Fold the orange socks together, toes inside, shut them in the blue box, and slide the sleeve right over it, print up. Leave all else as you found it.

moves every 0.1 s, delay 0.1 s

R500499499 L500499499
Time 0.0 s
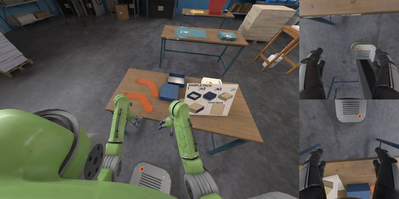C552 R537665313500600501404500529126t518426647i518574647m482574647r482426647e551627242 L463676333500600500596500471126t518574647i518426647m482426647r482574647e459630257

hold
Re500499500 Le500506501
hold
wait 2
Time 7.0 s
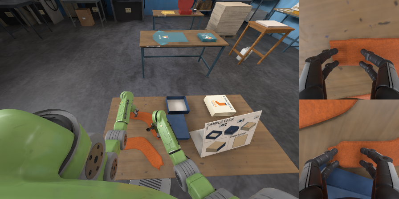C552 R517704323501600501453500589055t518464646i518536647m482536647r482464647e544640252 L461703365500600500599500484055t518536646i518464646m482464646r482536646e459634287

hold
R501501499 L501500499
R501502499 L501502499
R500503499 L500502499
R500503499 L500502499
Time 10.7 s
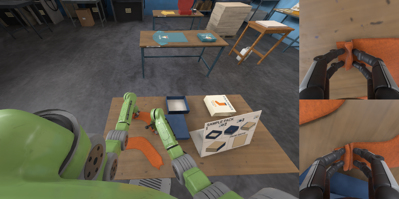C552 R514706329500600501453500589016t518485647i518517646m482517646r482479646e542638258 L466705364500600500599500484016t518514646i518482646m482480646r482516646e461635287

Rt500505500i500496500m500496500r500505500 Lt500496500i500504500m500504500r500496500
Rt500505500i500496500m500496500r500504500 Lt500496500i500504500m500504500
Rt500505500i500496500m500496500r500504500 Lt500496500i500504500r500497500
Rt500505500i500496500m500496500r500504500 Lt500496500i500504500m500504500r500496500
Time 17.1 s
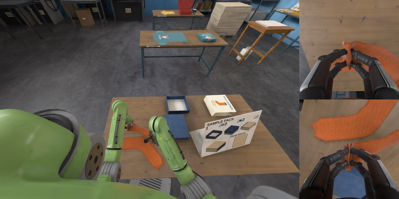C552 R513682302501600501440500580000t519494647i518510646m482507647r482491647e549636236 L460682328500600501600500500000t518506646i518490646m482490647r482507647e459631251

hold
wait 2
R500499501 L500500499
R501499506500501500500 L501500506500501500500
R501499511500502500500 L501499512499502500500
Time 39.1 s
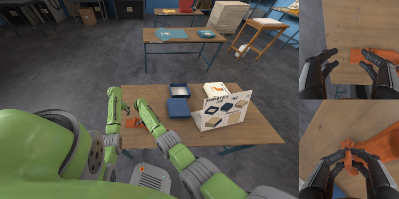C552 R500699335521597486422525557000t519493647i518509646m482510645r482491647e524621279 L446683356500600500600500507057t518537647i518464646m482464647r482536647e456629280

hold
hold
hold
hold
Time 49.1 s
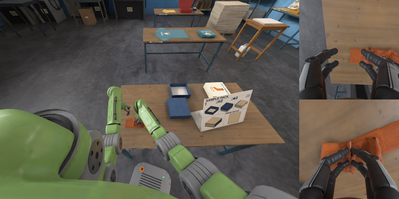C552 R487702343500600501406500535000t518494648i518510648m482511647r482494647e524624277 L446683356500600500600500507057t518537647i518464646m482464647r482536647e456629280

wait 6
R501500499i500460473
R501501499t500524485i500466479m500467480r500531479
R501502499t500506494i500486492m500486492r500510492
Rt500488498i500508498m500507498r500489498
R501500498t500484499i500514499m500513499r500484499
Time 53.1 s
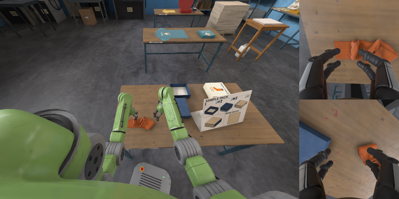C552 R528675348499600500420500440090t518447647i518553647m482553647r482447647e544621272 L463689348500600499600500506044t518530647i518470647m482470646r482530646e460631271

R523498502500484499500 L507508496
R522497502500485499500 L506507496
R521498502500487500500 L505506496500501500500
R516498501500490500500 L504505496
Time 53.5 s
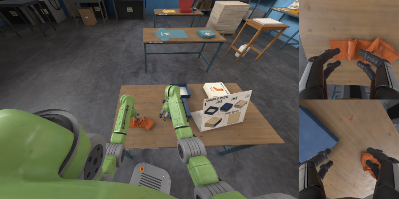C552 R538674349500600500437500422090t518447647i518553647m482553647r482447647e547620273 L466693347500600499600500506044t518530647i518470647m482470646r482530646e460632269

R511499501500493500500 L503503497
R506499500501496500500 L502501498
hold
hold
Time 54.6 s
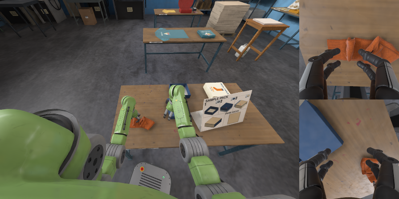C552 R543674350499600500446500416090t518447647i518553647m482553647r482447647e549619273 L467695346500600499600500505044t518530647i518470647m482470646r482530646e460633269

L500503499
L501506499
L501510500
L501514500
L501516500
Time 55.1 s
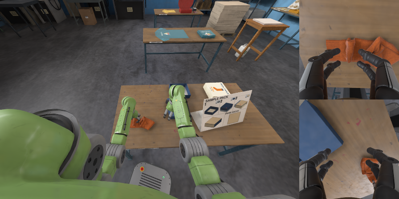C552 R543674350499600501446500416090t518447647i518553647m482553647r482447647e549619273 L467697346500600499600500505044t518530647i518470647m482470646r482530646e460633269

L501515500
L501511500
L501507499501500500500
L501503499
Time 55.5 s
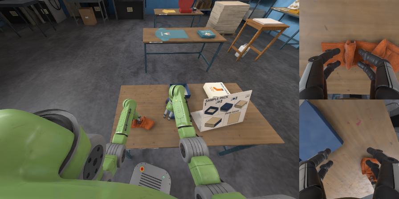C552 R543674350499600501446500416090t518447647i518553647m482553647r482447647e549619273 L468704347500600499600500505044t518530647i518470647m482470646r482530646e460635270

hold
hold
hold
L500500499
Lt500494499i500506499m500504500r500495500
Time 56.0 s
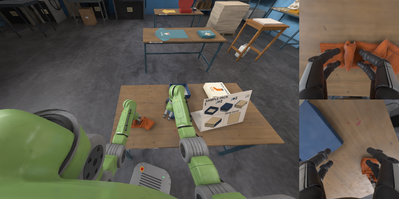C552 R543674350499600501446500416090t518447647i518553647m482553647r482447647e549619273 L468705347500600500600500505044t518530647i518470647m482470646r482530646e460635270

L501499499
L502499499t500494500i500505500m500504500
L503499499t500496500i500504500m500504500r500495500
Lt500496500i500504500m500504500r500495500
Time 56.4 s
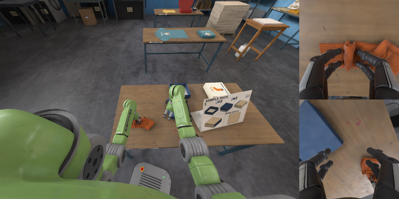C552 R543674350499600500446500416090t518447647i518553647m482553647r482447647e549619273 L468705347500600500600500505032t518524646i518475646m482474646r482525646e460635270

L502499499t500495500i500505500m500504500
Lt500495500i500504500m500504500r500495500
Lt500496500i500504500m500504500r500495500
Lt500495500i500504500m500504500
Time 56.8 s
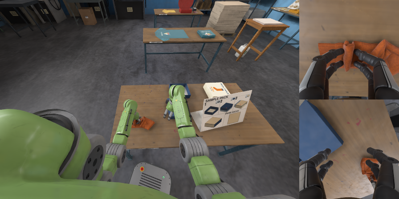C552 R543674350499600500446500416090t518447647i518553647m482553647r482447647e549619273 L469705347500600500600500505022t518518646i518480646m482478646r482519646e460635270

Lt500495500i500504500m500504500r500495500
Lt500496500i500504500m500504500r500495500
Lt500495500i500504500m500504500
Lt500495500i500505500m500504500r500495500
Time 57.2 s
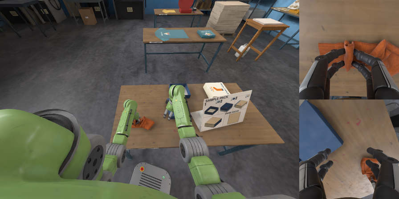C552 R543674350499600500446500416090t518447647i518553647m482553647r482447647e549619273 L469705347500600500600500505012t518512646i518485646m482483646r482514646e460635270

Lt500495500i500505500m500504500r500495500
Lt500495500i500505500m500504500r500495500
Lt500495500i500505500m500504500r500495500
Lt500495500i500506499m500504500r500495500
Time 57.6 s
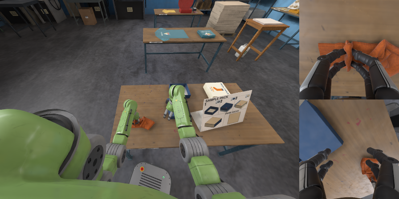C552 R543674350499600500446500416090t518447647i518553647m482553647r482447647e549619273 L469705347500600500600500505004t518507647i518488647m482487646r482509647e460635270

L500498499t500494499i500508499m500504500r500495500
L501496499t500497499i500506499m500505500r500494500
L502492499500501500500i500504498m500506499r500493499
L503488499500502500500m500507500
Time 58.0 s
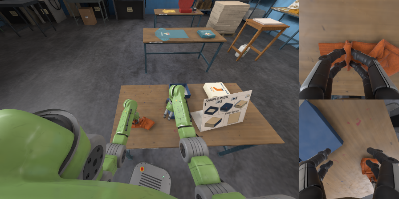C552 R543674350499600500446500416090t518447647i518553647m482553647r482447647e549619273 L469704347500600500600500505003t518507648i518488649m482488648r482507648e460635270

L504486500500503500500m500505499r500495498
L506485500500504500500t500488494i500518492m500516492r500483491
L509485500500505500500t500479488i500531483m500529483r500470481
L511486500500506500500t500472483i500541474m500538474r500460471
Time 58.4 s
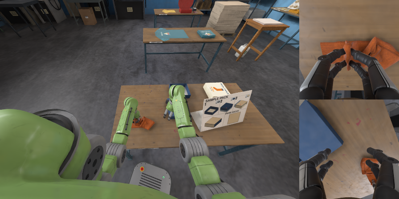C552 R543674350499600500446500416090t518447647i518553647m482553647r482447647e549619273 L471698347500600500600500500002t518506647i518488648m482489648r482506648e460634270

L513487500500507500500
L515489500500508500500r500461472e503501504
Re500496502 L516490500500508500500e502503504
L517493499500508500500
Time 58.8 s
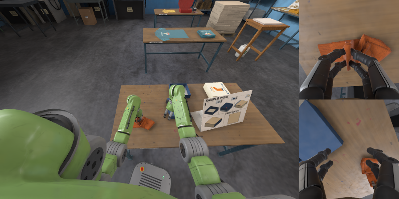C552 R543673350499600500446500416090t518447647i518553647m482553647r482447647e549619273 L477692347500600500599500489000t518505647i518489647m482489647r482505648e461632271

L516495499500508500500
L516499497499509500500
L517501496500509499500
L518503495500509499500
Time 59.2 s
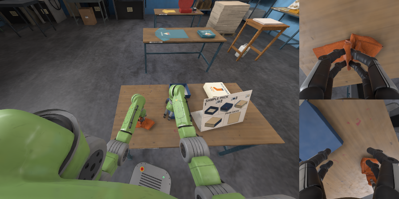C552 R543673350499600500446500416090t518447647i518553647m482553647r482447647e549618273 L484691347499600500597500476000t518505647i518489647m482489647r482506648e463633272

L517503494500509500500
L516503493500509500500
L515505493500508499500
L514507494500506499500
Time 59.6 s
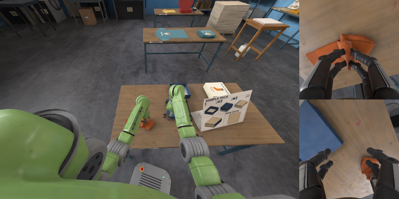C552 R543673350499600500446500416090t518447647i518553647m482553647r482447647e549618273 L491693345500600500593500464000t518505647i518489647m482489647r482506648e464633272

L512509495500505500500
L511510494500504500500
L509509495500503500500
L505507496500502500500
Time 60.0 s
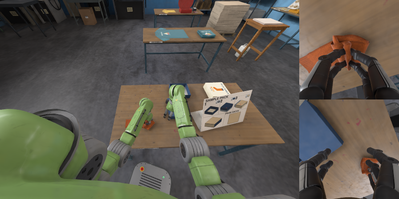C552 R543673350499600501446500416090t518447647i518553647m482553647r482447647e549618273 L497697343500600499591500458000t519505647i518489647m482489647r482506648e465634272

L503504497
L501501498501501499500
L500500499
L500500499500500500500
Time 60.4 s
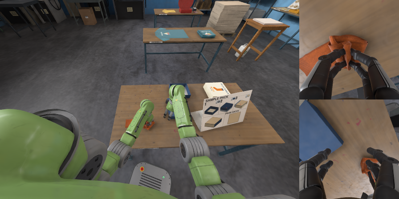C552 R543673350499600501446500416090t518447647i518553647m482553647r482447647e549618273 L498699342500600500590500456000t519505647i518489647m482489647r482506648e465635271

hold
hold
L500499500
L501499499500501500500
L504501498500502500500
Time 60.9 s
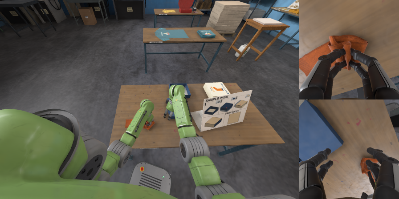C552 R543673350499600500446500416090t518447647i518553647m482553647r482447647e549618273 L498699342500600500590500456000t519505647i518489647m482489647r482505648e465635271

L506502497500502500500
L507502497500503500500
L506502497
hold
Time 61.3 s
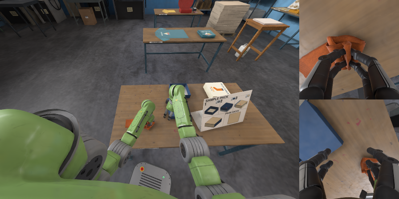C552 R543673350499600501446500416090t518447647i518553647m482553647r482447647e549618273 L500700342500600499588500453000t519505647i518489647m482489647r482505648e466635272

hold
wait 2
L501499498t500473483i500539475
L503499498t500481488i500531482m500529482r500471480
L505498497t500499496i500510494m500509494r500494493
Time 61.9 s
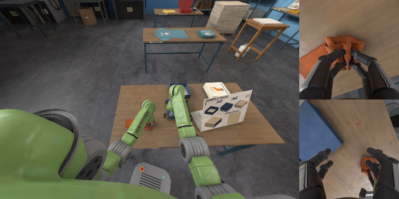C552 R543673350499600501446500416090t518447647i518553647m482553647r482447647e549618273 L501700341500600499588500453000t519505647i518489647m482489647r482505648e466635272

L506497496501500499500t500514499i500492499m500492499r500513498
R500499499 L506498495t500516500i500488500m500488500r500517499
L506498496t500516501i500485501m500485502r500517501
L505498497t500507501i500492501m500492501r500509501
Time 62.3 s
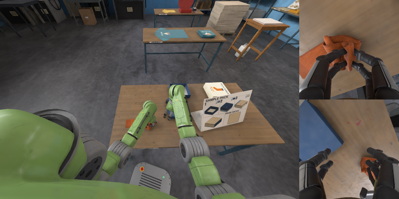C552 R542673350499600500446500416090t518447647i518553647m482553647r482447647e549618273 L503700340500600500588500453016t519517646i518485646m482485646r482514646e466635271

L503498498t500501500i500498500m500498500r500502500
Lt500498500r500499500
hold
hold
hold
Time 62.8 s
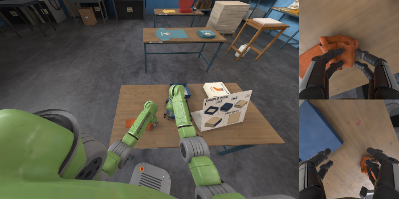C552 R542673350499600500446500416090t518447647i518553647m482553647r482447647e549618273 L504699339501600500588500453029t519522647i518478647m482478647r482522646e466634271

hold
L500493499
L500485498500499500500
L499478498
L497475499499498501500
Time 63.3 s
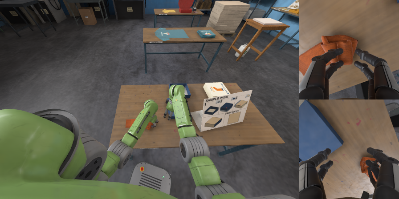C552 R542673350499600500446500416090t518447647i518553647m482553647r482447647e549618273 L504695339501600500589500454029t519522647i518478647m482478647r482522646e466634271

L492478500499495501500
L485485501500492500500
L476491503500490500500
L468493504500490500500
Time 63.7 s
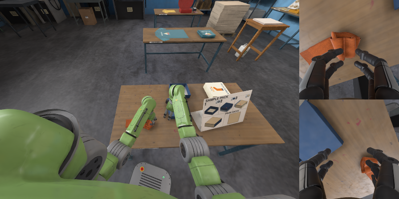C552 R542673350499600500446500416090t518447647i518553647m482553647r482447647e549618273 L499687340500600500592500461029t519522647i518478647m482478647r482522646e465631270

L462494504499490501500
L460495505500490501500
L461497505500490501500
L463499504500490501500e495503499
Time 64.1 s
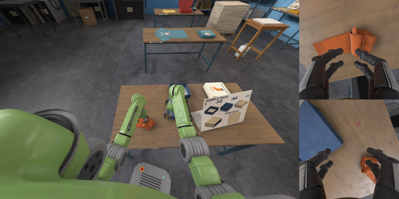C552 R543673350499600501446500416090t518447647i518553647m482553647r482447647e549618273 L483685342500600500597499476029t519522647i518478647m482478647r482522646e462630268

L466503503500490501500
L469508503500491500500
L470512503500491500500
L470516503500491501500
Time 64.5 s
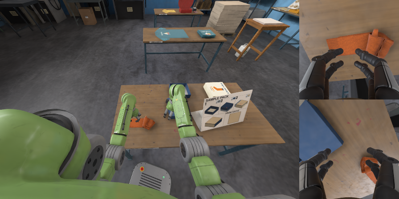C552 R543672350499600501446500416090t518447647i518553647m482553647r482447647e549618273 L468686344501600499599499490029t519522647i518478647m482478647r482522646e460630267

L473519502501492501500
L477518501501493501500
L483514500501494501500
L489510499501496501500
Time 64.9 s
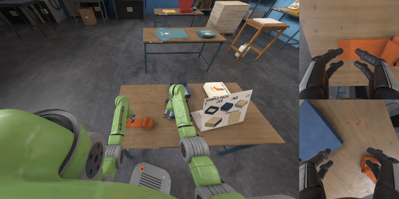C552 R543672350499600501446500416090t518447647i518553647m482553647r482447647e549618273 L457694345501600499600499502029t519522647i518478647m482478647r482522646e459632268

L495505499
L498501499
L500499499500500500500
hold
hold
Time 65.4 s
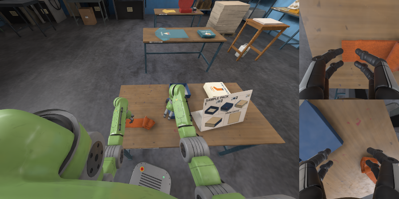C552 R543672350499600501446500416090t518447647i518553647m482553647r482447647e549618273 L455697345500600499600500504029t519522647i518478647m482478647r482522646e458633268

L501504500
L501509500
L502511499
L502511499
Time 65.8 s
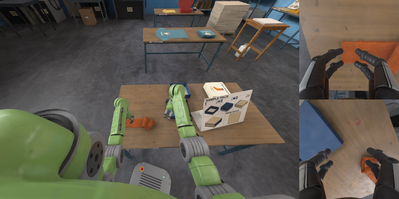C552 R543672350499600501446500416090t518447647i518553647m482553647r482447647e549618273 L455699345500600499600500504029t519522647i518478647m482478647r482522646e458634268

L502510499
L502510499
hold
L500501499
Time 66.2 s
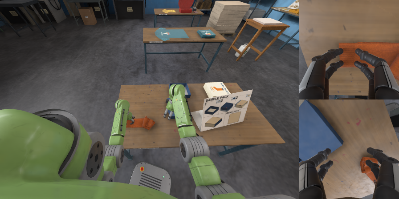C552 R543672350499600501446500416090t518447647i518553647m482553647r482447647e549618273 L456704346500600499600500504029t519522647i518478647m482478647r482522646e458635268

hold
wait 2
L501501499
L501502499
L500502499
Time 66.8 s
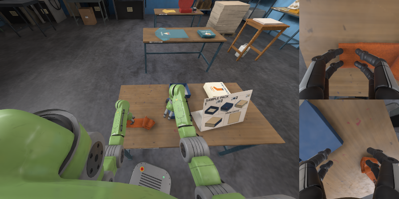C552 R543672350499600501446500416090t518447647i518553647m482553647r482447647e549618273 L456704346500600499600500504029t519522647i518478647m482478647r482522646e458635268

L500502499
L500503499
L501503499
hold
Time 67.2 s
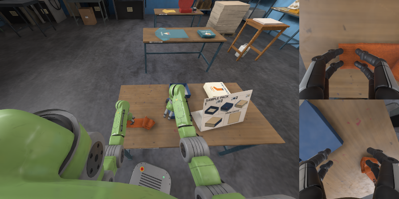C552 R543672350499600501446500416090t518447647i518553647m482553647r482447647e549618273 L456705346500600499600500504028t519522647i518478646m482478646r482522646e458635268

hold
hold
L501502499500500500500t500495500i500505500m500504500r500496500
L502502499
L503502499t500495500m500504500r500496500
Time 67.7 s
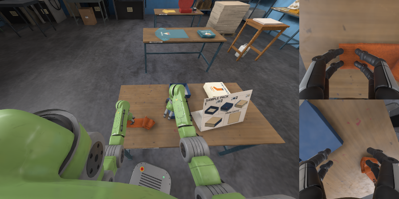C552 R543672351499600501446500416090t518447647i518553647m482553647r482447647e549618274 L456706346500600500600500505024t519520647i518480646m482479646r482520646e458635269

L503502498t500495500i500504500m500504500r500496500
L503502498t500495500i500504500m500504500r500496500
L503502498t500495500i500504500r500496500
L503502498t500495500i500504501m500504501r500496501
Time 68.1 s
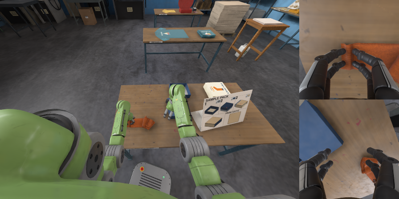C552 R543672351499600501446500416090t518447647i518553647m482553647r482447647e549618273 L457706346500600500600500504013t519514647i518485646m482484646r482516646e458635269

L503502498t500495500i500504501m500504501r500496501
L503503498t500495500i500504500m500504500r500496500
L503503498t500495500i500506500m500505500r500495500
L503503498t500495500i500506500m500505500r500495500
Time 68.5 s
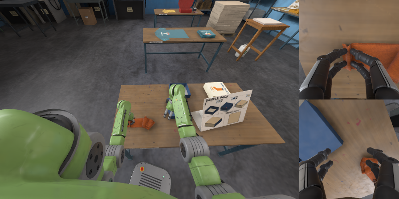C552 R543672351499600501446500416090t518447647i518553647m482553647r482447647e549618274 L458705346500600500600500505006t519509647i518488647m482487647r482512647e459635269

Lt500494500m500505500r500495500
L501503498t500494500i500502500m500506500r500494500
L501503498t500498499i500502499m500507499r500494499
L500503498m500507499r500494499
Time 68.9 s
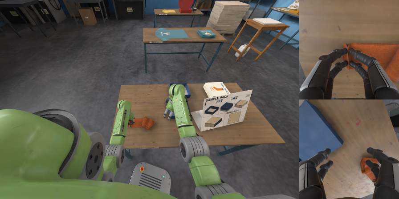C552 R543672351499600501446500416090t518447647i518553647m482553647r482447647e549618274 L459705346500600500600500505001t519506648i518489648m482491648r482507648e459635269

L500503498t500495498i500505498m500504498r500497498
L500502498t500486494i500518492m500517492r500483492
Lt500477488i500530483m500530482r500471482
Lt500471482i500539475m500538474r500462474
hold
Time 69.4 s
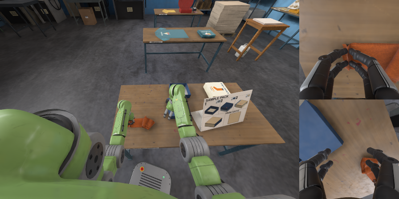C552 R543672351499600501446500416090t518447647i518553647m482553647r482447647e549618273 L459705346500600500600500504000t519505648i518489647m482492647r482507647e459635269

hold
L501497499
L502494499
L504489499
L505483499500501500500
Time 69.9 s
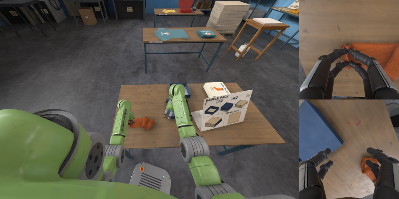C552 R543672350499600500446500416090t518447647i518553647m482553647r482447647e549618273 L459704346500600500600500505000t519505648i518489647m482492647r482507647e459635268

L508479499
L510479499500502500500
L512479500499503500500
L514479501499504500500
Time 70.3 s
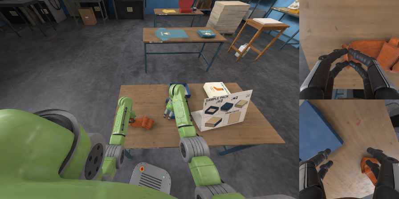C552 R543672350499600500446500416090t518447647i518553647m482553647r482447647e549618273 L463695346500600500600500502000t519505648i518489647m482492647r482507647e459633268

L516480501500504500500
L518482500500504500500
L519485499500504500500
L520487499500505499500
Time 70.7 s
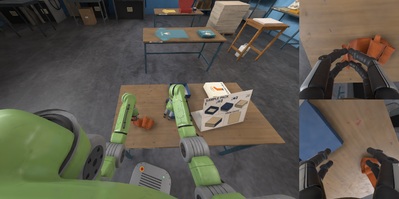C552 R543672350499600500446500416090t518447647i518553647m482553647r482447647e549618273 L470687347499600500600501496000t519505648i518489647m482492647r482507647e460630269

L521490499499506499500
L522493498499506500500
L523495497500506500500
L524497497500506500500
